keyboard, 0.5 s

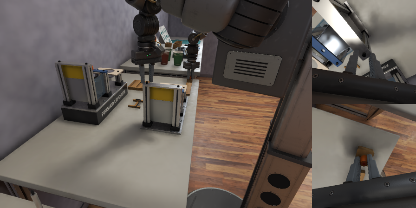R 258 465 1293, 0 100 0, 96 0 27, 17. L -36 267 712, -1 100 0, -90 -1 -43, 26. Base. Camera 1301, 0 47 88, 100 -1 0

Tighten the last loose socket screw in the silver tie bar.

R> x16 L> f1 x26
